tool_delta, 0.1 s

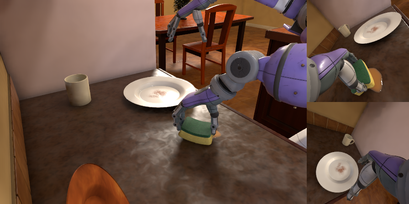R 112 189 805, 0 100 0, -97 0 26, 96, tips 15 -12 123, 21 106 124, 4 106 125, -13 107 122. L 109 368 529, -1 100 0, 88 0 -48, 74, tips 16 -1 124, 21 -90 125, 4 -90 125, -13 -87 121. Camera 398, -1 48 88, 100 3 0

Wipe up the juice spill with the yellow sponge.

R500500500 L500501509500501502486t500494501i500503500m500501500r500502500
